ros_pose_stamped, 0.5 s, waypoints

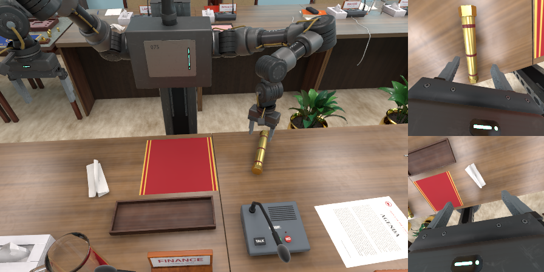R 553 -309 1168, 0 0 -100, 0 -100 0, 110. L 422 358 878, 0 0 -100, -59 -81 0, 71. Base. Camera 1151 100 1557, -73 3 -68, 4 100 0
right_pose: {position: {x: 0.5529, y: -0.3085, z: 1.1677}, orientation: {x: -1.000, y: 0.000, z: 0.000, w: 0.000}}
right_gripper: {position: 0.1100}
left_pose: {position: {x: 0.4221, y: 0.3584, z: 0.8777}, orientation: {x: -0.950, y: 0.312, z: 0.002, w: 0.002}}
left_gripper: {position: 0.0709}
base: {forward: 0.0000, left: 0.0000, turn_left: 0.000}

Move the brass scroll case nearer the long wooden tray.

left_pose: {position: {x: 0.4221, y: 0.3776, z: 0.8496}, orientation: {x: -0.984, y: 0.178, z: 0.000, w: 0.001}}
left_gripper: {position: 0.0710}
base: {forward: 0.0002, left: 0.0000, turn_left: 0.000}
